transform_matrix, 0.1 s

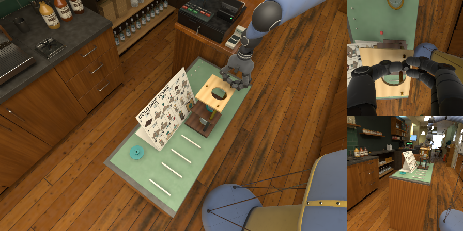R 612 -313 1208, -10 0 -99, -99 1 10, 7, tips 0 -18 158, 15 11 159, -15 13 160. Base. Camera 583 354 1910, 21 -43 -88, -83 -56 8
matrix: -0.007 -0.995 -0.100 0.612 -1.000 0.008 -0.005 -0.313 0.006 0.100 -0.995 1.208; gripper: 0.007; thumb: 0.000 -0.018 0.158; index: 0.015 0.011 0.159; middle: -0.015 0.013 0.160
base: 0.000 0.000 0.000

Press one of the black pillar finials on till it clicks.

matrix: -0.007 -0.995 -0.100 0.612 -1.000 0.008 -0.004 -0.322 0.005 0.100 -0.995 1.202; gripper: 0.000; thumb: 0.000 -0.007 0.152; index: 0.015 0.003 0.156; middle: -0.015 0.001 0.153
